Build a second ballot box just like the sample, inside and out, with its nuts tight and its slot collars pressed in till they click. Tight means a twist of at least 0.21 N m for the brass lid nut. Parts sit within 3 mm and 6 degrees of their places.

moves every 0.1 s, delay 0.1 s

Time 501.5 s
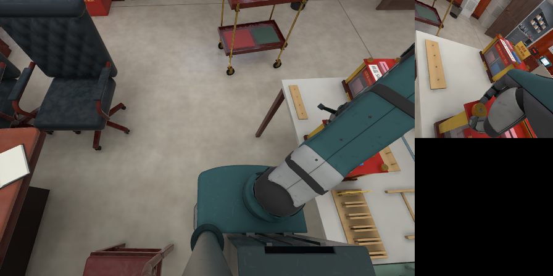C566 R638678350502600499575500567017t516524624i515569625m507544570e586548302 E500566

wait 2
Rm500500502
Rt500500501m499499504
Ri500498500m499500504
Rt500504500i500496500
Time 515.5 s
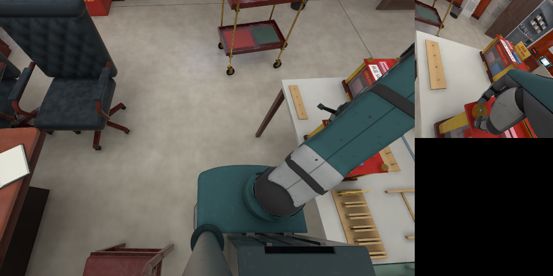C566 R637678351502600499574500567010t507529624i517563625m507544570e586548302 E500566

Rt511500500i498501500
Rt511495500i497506500
hold
Rt501497500i499503500
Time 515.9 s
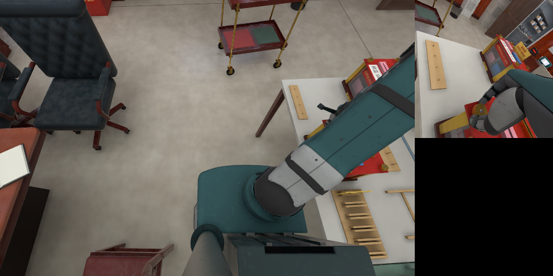C566 R638678350502600499575500567016t518525624i515568626m507544570e586548302 E500566

Rt499499500i501501500
Rt498499500
Rt501500500i499500500
Rt499500500i499500500m500500502
hold
Rt498499500i501501499m500500502
R500495500t499493500i501507499m500500502
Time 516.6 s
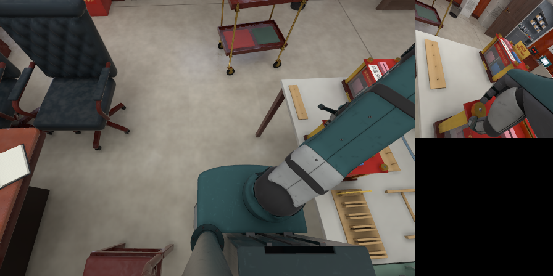C566 R638678350502600499575500566018t516524624i515569626m507544572e586548302 E500566

R500486500i500507500
R506477501500501500500m500499502
R515471502500502500500
R530478504500503500500
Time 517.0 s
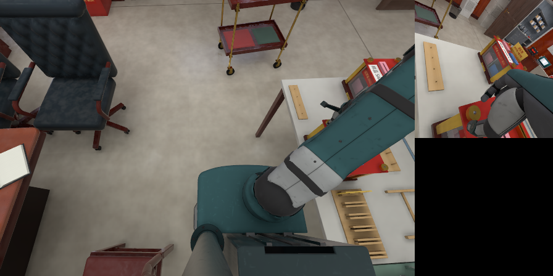C566 R640670351502600499575500566028t515518624i515576625m507544574e582543298 E500566

R545490505500505501500
R554498505500506501500
R556500503500506500500
R552504500500505499500
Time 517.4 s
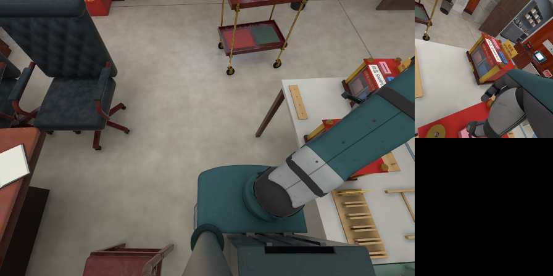C566 R656666353500600498580501561028t515517624i515576625m507543575e588547298 E500566

R544510498500505499500
R530514498
R513517499
R502513499
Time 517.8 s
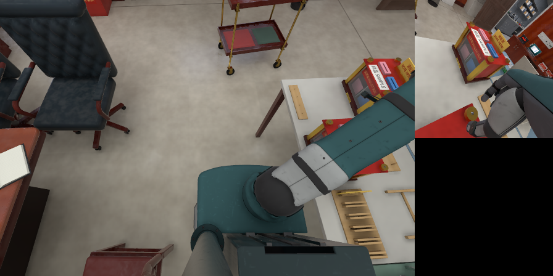C566 R675670353500600498583501555028t515517624i515576625m507543575e598557300 E500566

hold
hold
hold
R500501500
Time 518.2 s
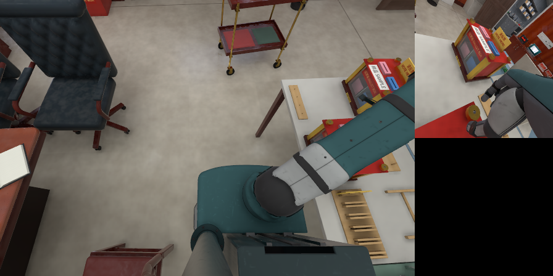C566 R675673353501600498583500555028t515517624i515576625m507543575e599559301 E500566

R500505500
R500509500501501500500
R500510500
R500509500
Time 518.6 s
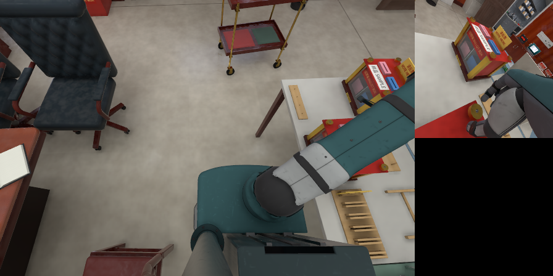C566 R675676353501600499584500554028t515517624i515576625m507543575e600561302 E500566

R500506500
hold
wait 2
Rt500505500i500495500
hold
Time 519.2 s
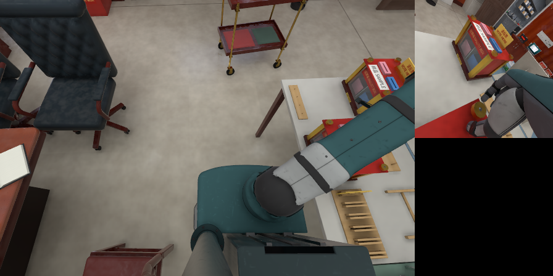C566 R675678353501600499584500554028t515517624i515576625m507543575e601562302 E500566

Ri500495500
Rt500504500i500494500
Ri500494500
Rt499503500i500494500
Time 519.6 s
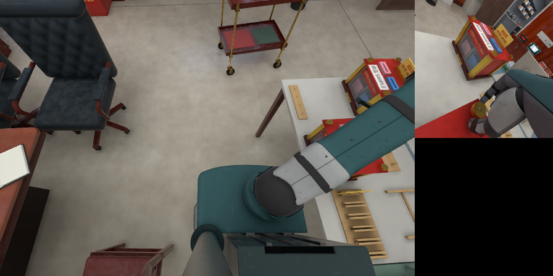C566 R675678353501600499584500554018t516523624i515569626m507543574e601562302 E500566

Rt499503500i500494500
Rt500503500i500499499
R499500500t500504500i500500499
Rt500504500
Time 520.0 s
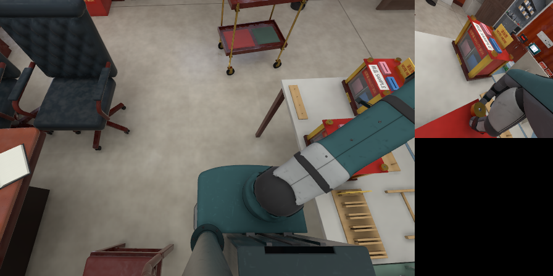C566 R675678353501600499584500554014t515526624i515565626m507543574e601562302 E500566

Rt500501500i500497500
Rt501505498i501491498m500500498
Rt501511497i502486496m500500497
Rt502513497i503485496m500500497
Rt502513497m500500497
Ri502486496m500500497
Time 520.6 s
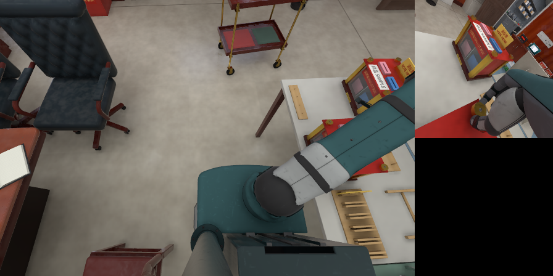C566 R675678353501600499584500555011t514528624i516565625m507543571e601562302 E500566

Rm500500497
Rm500500497
hold
Rm500500497
hold
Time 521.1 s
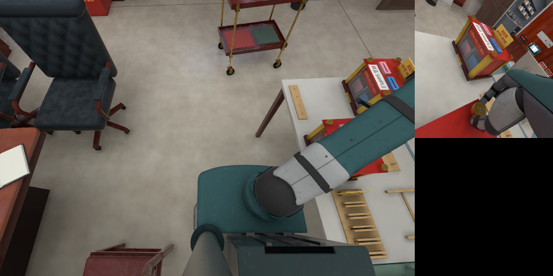C566 R675678353501600499584500555011t514528624i516565625m507544567e601562302 E500566

Rm500500497
hold
hold
Rt503512497m500501499
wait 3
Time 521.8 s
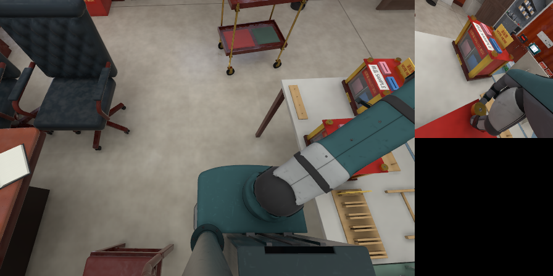C566 R675678353501600499584500555012t515528624i515565625m507545563e601562302 E500566

hold
Rt501508498i501493498m500500501
Rt500496500i500504500m500500502
Rt498495500i502504500m500500503
Rt493497500i507502500m500500503
Rt487502500i512497500
Rt485507500i514494500m500500502
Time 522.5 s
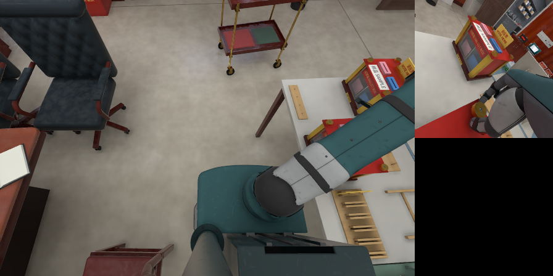C566 R675678353501600499584500555018t510524624i520568625m507544566e601562302 E500566

Rt490509500i509492500
Rt499510500i501491499m500500502
Rt508513499i494487497
Rt512514498i492486495
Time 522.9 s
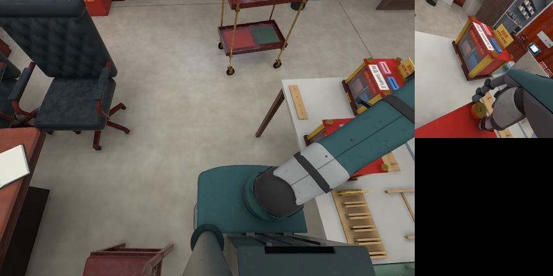C566 R675678353501600499584500555003t499534624i530559625m507544569e601562302 E500566

Rt513508499i494490496
Rt513508499i494490496
Rt514508498i494490496
Rt513510497i493490495m500500501
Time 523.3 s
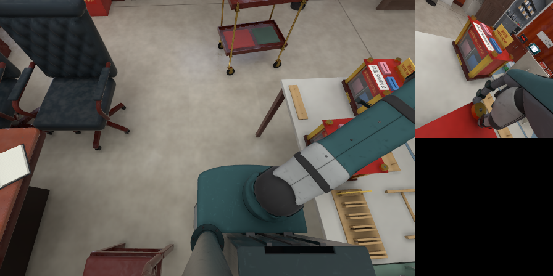C566 R675678353501600499584500555003t503534624i528559625m507544569e601562302 E500566

Rt514511496i493489495
Rt514512496i493488495
Rt514513496
Rt514514495i496487495
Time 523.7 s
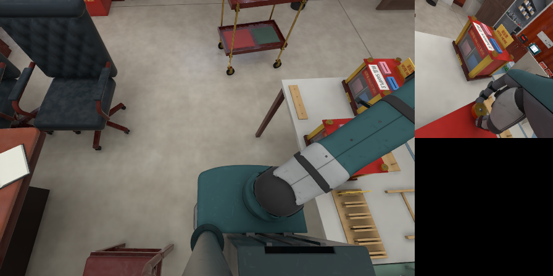C566 R675678353501600499584500555009t507530624i520563625m507544570e601562302 E500566

hold
Rt508498500i497503500
Rt506495500i498505500
Rt504495500i498505500
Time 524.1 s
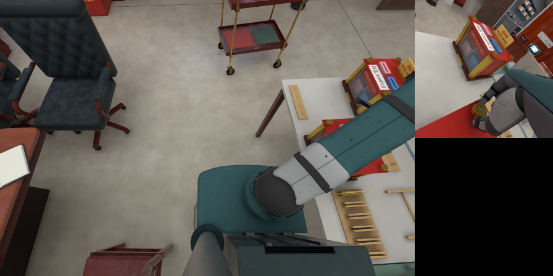C566 R675678353501600499584500555013t514527624i516566625m507544570e601562302 E500566

Rt496497500i503503500
Rt489501500i511499500
Rt484506500i515494500
Rt486508500i513492500
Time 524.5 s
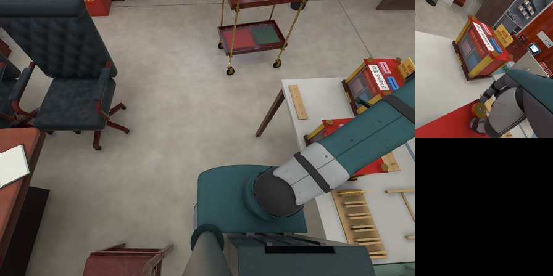C566 R675678353501600499584500555017t508524624i523568625m507544570e601562302 E500566

Rt494510500i505491499
Rt505512500i497488498
Rt511515499i492486496
Rt513509499
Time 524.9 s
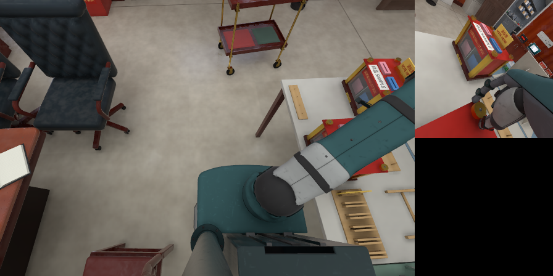C566 R675678353501600499584500554001t500535624i530558625m507544570e601562302 E500566

Rt513508499
Ri494490496
Rt514509498i493490496
Rt516510497i493490495
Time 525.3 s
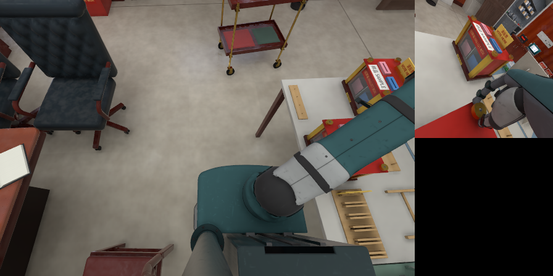C566 R675678353501600499584500555002t501534624i527559625m507544570e601562302 E500566

Rt517510497i493489495
Rt518511496i494489495
Rt518513496i494488495
hold
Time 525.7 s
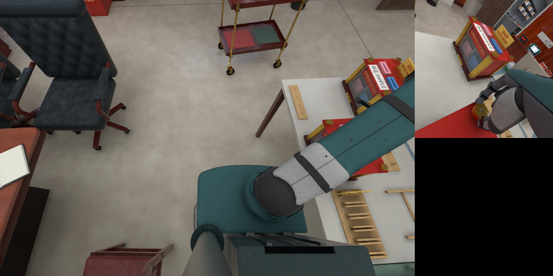C566 R675678353501600499584500555007t502531623i521562625m507544570e601562302 E500566

Rt513498501i495503500
Rt505496500i497506500
Rt502494500i498507500
Rt498496500i501504500
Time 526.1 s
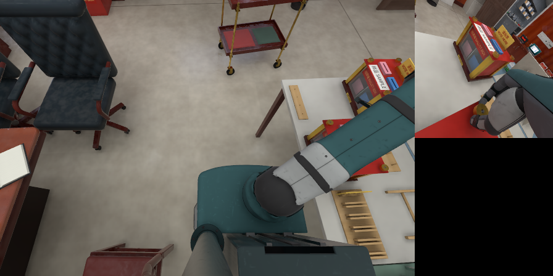C566 R675678353501600499584500555014t516527624i515567625m507544570e601562302 E500566

Rt491499500i508501500
Rt485504500i514496500
Rt484508500i515492500
Rt491509500i509492500
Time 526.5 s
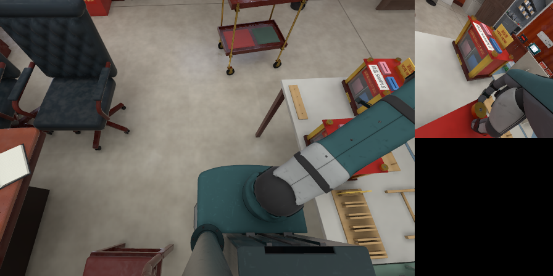C566 R675678353501600499584500555017t507525624i523568625m507544570e601562302 E500566

Rt501511500i500490499
Rt509514499i493486497
Rt512514498i492485496
Rt513508499i494490496
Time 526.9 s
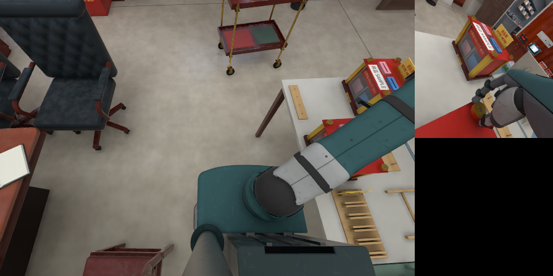C566 R675678353501600499584500554001t501536624i529558625m507544570e601562302 E500566

Ri494490496
Rt513508498i493490495
Rt514509497i493490495
Rt515510496i493490495
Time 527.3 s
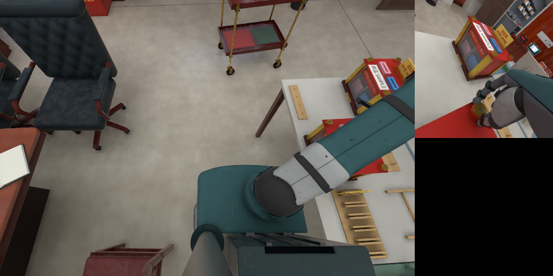C566 R675678353501600499584500555003t503534624i526559625m507544570e601562302 E500566

Rt515511496i493489495
Rt516512496i494488495
hold
hold
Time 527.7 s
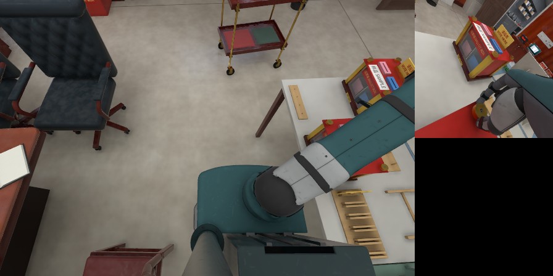C566 R675678353501600499584500555008t504530623i520562625m507544570e601562302 E500566

Rt513511498i499490497
Rt513501500i497499499
Rt513494501i496507500
hold
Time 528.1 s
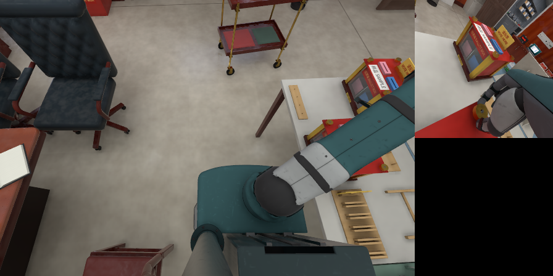C566 R675678353501600499583500555011t512528624i516564625m507544570e601562302 E500566

hold
Rt499498500i500502500
Ri501501500
Rt501500500i500499500
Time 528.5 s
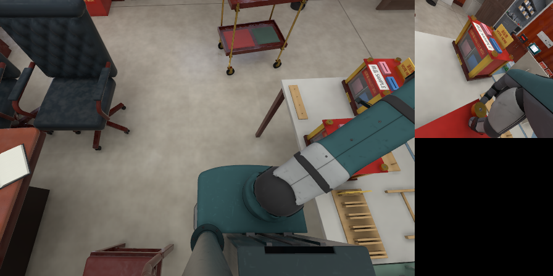C566 R675678353501600499584500555019t515524624i515570625m507544570e601562302 E500566

Rt501500500i499500500m500500502
Rt500500501i500501500m499500502
Ri500501500m499500502
Rt499504500i501495500m499499503
Rt499505500i500496500
Rt500505500i500495500m500500502
Rt500504500i500495500
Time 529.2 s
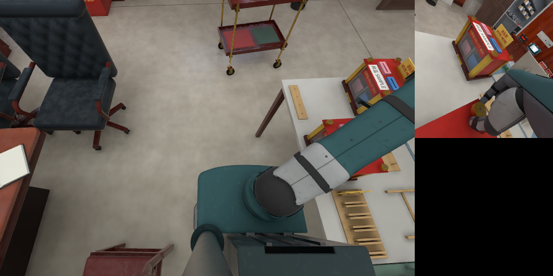C566 R675678353501600499584500554013t515527624i515567625m506543574e601562302 E500566

Rt500499500
Rt500504499i500496499
Rt501510497i502491497m500500497
Rt501516496i502487496
Rm500500497
Ri502487496m500500497
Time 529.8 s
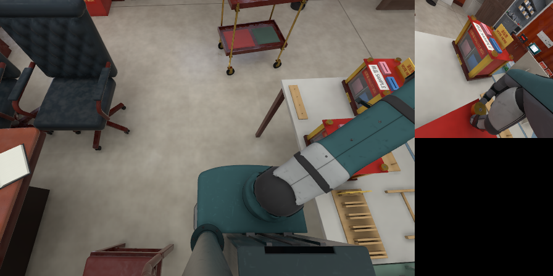C566 R675678353501600499584500554010t515529624i515565625m506544572e601562302 E500566

Rm500500497
Ri502486496m500500497
hold
Rm500500497
hold
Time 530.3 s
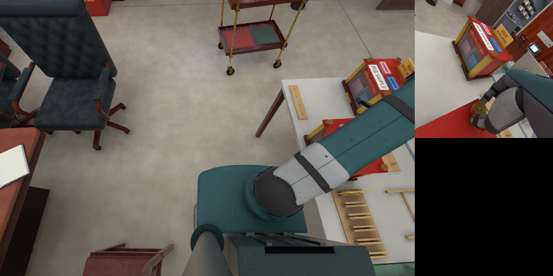C566 R675678353501600499584500554010t515529624i516565625m506544567e601562302 E500566

Rm500500497
hold
Rt501514496m500501498
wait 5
Rt501510497i501490497m500500501
Rt500497500i500503500m500500502
Rt499495500i501505500m500500503
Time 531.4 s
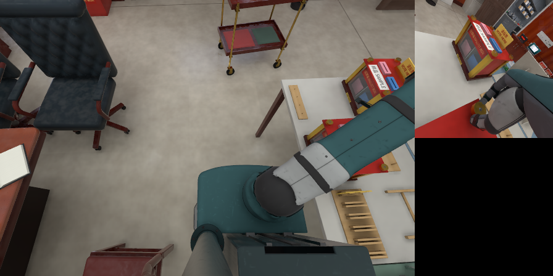C566 R675678353501600499584500554012t515528624i515566625m506545564e601562302 E500566

Rt494497500i506503500m500500503
Rt488501500i511499500
Rt486506500i514494500m500500502
Rt489508500i510492500
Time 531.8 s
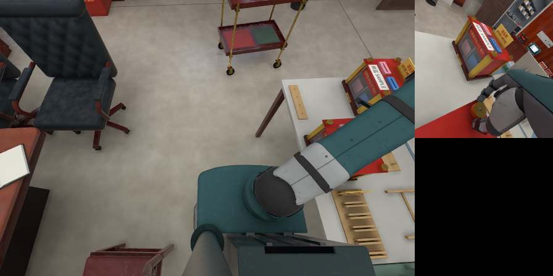C566 R675678353501600499584500554013t504527624i527566625m506545568e601562302 E500566

Rt498509500i503491499
Rt506513499i495488497m500500501
Rt511515498i492486496
Rt513510499i493489497m500500501
